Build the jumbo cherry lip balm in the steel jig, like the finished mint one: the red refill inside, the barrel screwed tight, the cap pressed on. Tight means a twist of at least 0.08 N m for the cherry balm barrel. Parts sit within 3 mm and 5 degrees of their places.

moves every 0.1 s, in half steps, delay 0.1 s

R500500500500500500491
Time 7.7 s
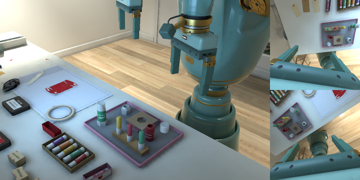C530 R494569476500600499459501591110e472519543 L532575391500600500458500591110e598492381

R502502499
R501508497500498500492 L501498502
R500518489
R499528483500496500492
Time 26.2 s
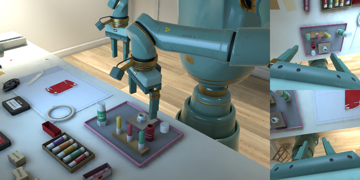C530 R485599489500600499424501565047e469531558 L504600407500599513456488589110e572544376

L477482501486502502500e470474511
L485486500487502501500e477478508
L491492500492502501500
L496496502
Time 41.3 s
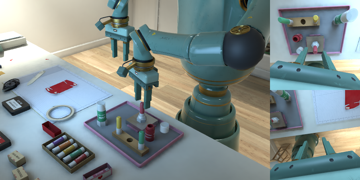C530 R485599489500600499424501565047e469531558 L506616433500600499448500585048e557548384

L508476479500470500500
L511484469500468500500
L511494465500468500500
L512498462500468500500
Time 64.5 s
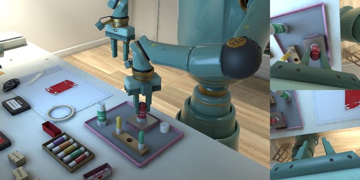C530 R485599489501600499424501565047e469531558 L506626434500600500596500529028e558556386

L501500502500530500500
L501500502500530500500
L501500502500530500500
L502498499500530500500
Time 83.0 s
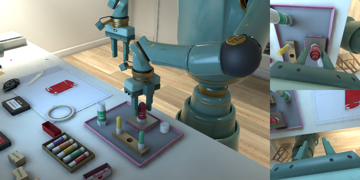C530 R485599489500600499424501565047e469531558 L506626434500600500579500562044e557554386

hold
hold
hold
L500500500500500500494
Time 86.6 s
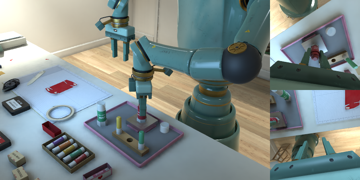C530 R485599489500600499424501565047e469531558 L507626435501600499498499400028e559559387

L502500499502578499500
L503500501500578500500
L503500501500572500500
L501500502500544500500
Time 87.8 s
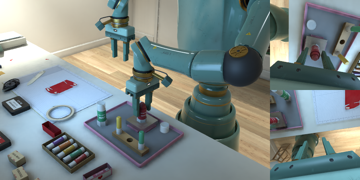C530 R485599489501600499424501565047e469531558 L507627434500600499427499431044e560561387

L503498501500402500500
L501498502500386500500
L500500500500382500500
L500500500500380500500
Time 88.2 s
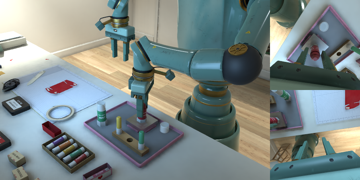C530 R485599489500600499424501565047e469531558 L507626435500600499480499402044e559559386

L502498499498380501500
L503498501498382501500
L501498502500382500500
L500500500500382500500
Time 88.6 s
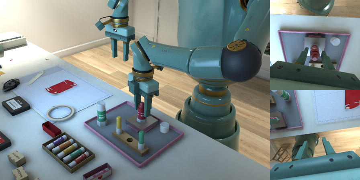C530 R485599489500600499424501565047e469531558 L507626435501600499565499424044e558557386

L500500500500380500500
L501498502500382500500
L501498502500382500500
L501500502500382500500
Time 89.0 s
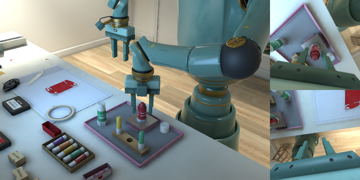C530 R485599489500600499424501565047e469531558 L506626434501600500600499503044e557555386

L500500500500394500500
L502498499500436500500
L502498499502478499500
hold
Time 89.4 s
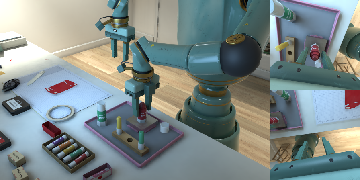C530 R485599489501600499424501565047e469531558 L506626434500600501573499568044e557554386

L501500502
hold
hold
L500498500500500500494
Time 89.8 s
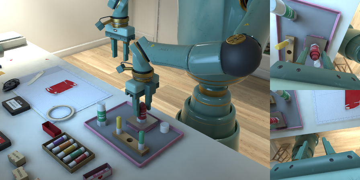C530 R485599489501600499424501565047e469531558 L506627434501600501572498569044e557554385

hold
L501498502498500501494
hold
L502500499500500500494
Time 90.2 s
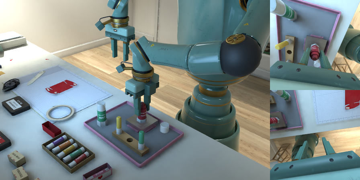C530 R485599489500600499424501565047e469531558 L506626434501600501572499569032e557554386

hold
L503500501500500500494
hold
hold
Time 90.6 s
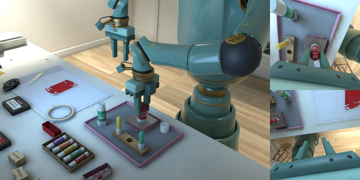C530 R485599489501600499424501565047e469531558 L506626434500600501572499569028e557554385

L501500502
hold
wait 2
L500498500500508500500
L502500499502538499500
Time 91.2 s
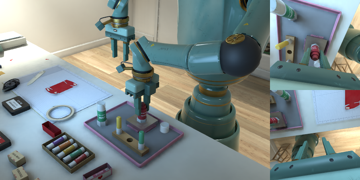C530 R485599489501600499424501565047e469531558 L506626434501600500574499567028e557554386

L503500501502566499500
L503500501500576500500
L501500502500578500500
L501500502500578500500
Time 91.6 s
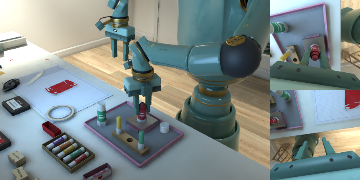C530 R485599489501600499424501565047e469531558 L506626434501600501596499527028e557555386

L501500502500580500500
L500498500500500500500
hold
hold
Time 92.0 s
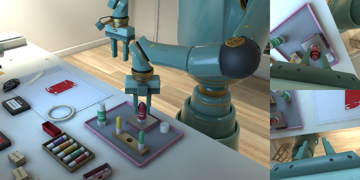C530 R485599489501600499424501565047e469531558 L506626434501600500600499504028e557555386

hold
hold
L500498500500500500516
hold
hold
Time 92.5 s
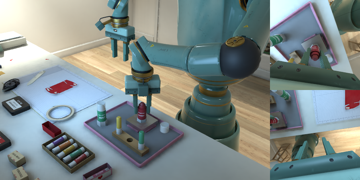C530 R485599489500600499424501565047e469531558 L506626434501600500600499505044e557555386

hold
L503500501500490500500
L503500501500450500500
L501500502500408500500
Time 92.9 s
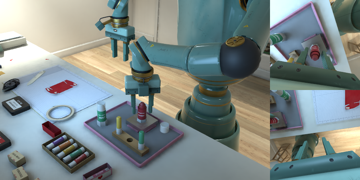C530 R485599489501600499424501565047e469531558 L506626434501600500599499513044e557555386

L501498502500392500500
L501498502500390500500
L500500500500400500500
L500500500500440500500
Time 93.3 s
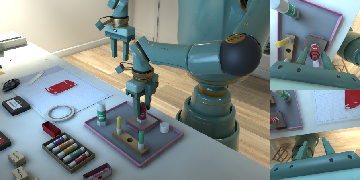C530 R485599489500600499424501565047e469531558 L506626434500600501553499585044e557553386

hold
L503498501500498500500
hold
L500500500
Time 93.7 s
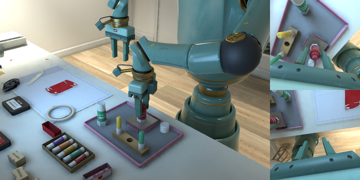C530 R485599489501600499424501565047e469531558 L506626434500600501545499589044e557553385

hold
hold
L501498502500500500494
hold
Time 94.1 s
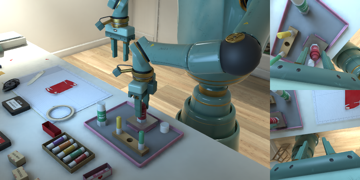C530 R485599489500600499424501565047e469531558 L506626434500600501545499589039e557553386

L502498499500500500494
hold
L500500500500500500494
hold
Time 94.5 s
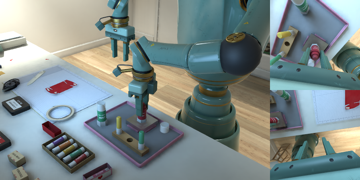C530 R485599489500600499424501565047e469531558 L506626434500600501545499589029e557553385

L501500502500500500494
hold
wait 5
L502498499
hold
